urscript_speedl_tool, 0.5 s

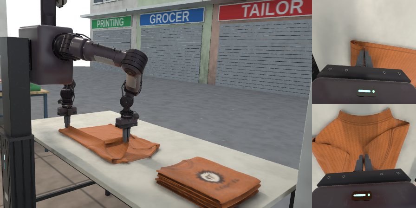R -137 451 1420, 0 100 0, -73 0 -68, 6. L -551 480 1757, 0 100 0, 74 0 68, 3. Base. Camera 524, 1 18 98, 100 -5 0

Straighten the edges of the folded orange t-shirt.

speedl(in_tool([-0.003, -0.035, 0.039, 0.00, 0.00, 0.00]), a=5) # right
rq_move(238) # right
speedl(in_tool([-0.001, 0.030, 0.018, 0.00, 0.00, 0.00]), a=5) # left
rq_move(255) # left
set_base([0.000, 0.000, 0.000])
